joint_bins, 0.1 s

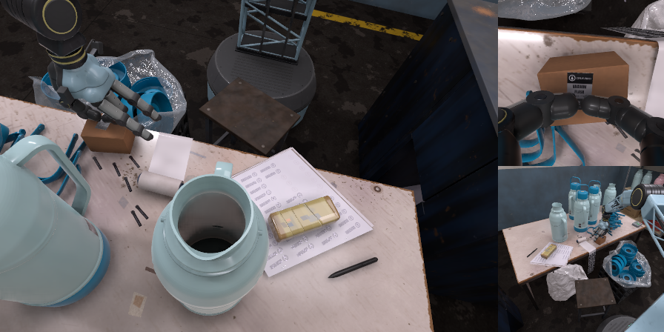R joints 24 66 2 61 -2 53 -114, 857 -339 684, -1 0 -100, -3 100 0, 2, tips 0 -15 158, 30 124 157, 0 10 160, -30 125 157. Torso joints 405. Camera 1231 33 1237, -52 0 -85, -19 97 12

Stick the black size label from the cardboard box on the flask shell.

128 128 128 128 128 127 128 35 128 125 128 128 128 128 128 131 128 128 128 128 128
